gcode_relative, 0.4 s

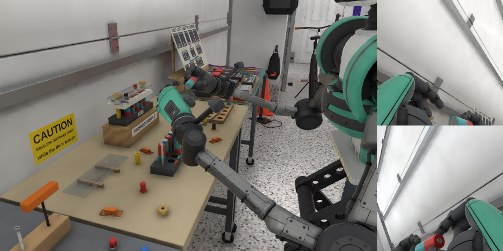R 491 -60 1089, 0 100 0, 82 0 57, 6, tips 16 33 124, 17 62 125, 6 45 62, -10 43 56, -22 42 51. L 490 42 1090, 0 -100 0, -82 0 -57, 20, tips 16 -23 124, 16 -71 125, 6 -43 74, -10 -40 66, -22 -39 60. Base. Camera 278 766 1298, 24 -89 -38, -96 -27 0

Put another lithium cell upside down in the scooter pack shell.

T1 G91 G1 X0.0 Y0.0 Z0.0 A0.0 B0.0 C0.0 S0.0
T2 G91 G1 X-0.4 Y-5.4 Z-0.2 A-0.5 B-0.1 C0.0 S19.3
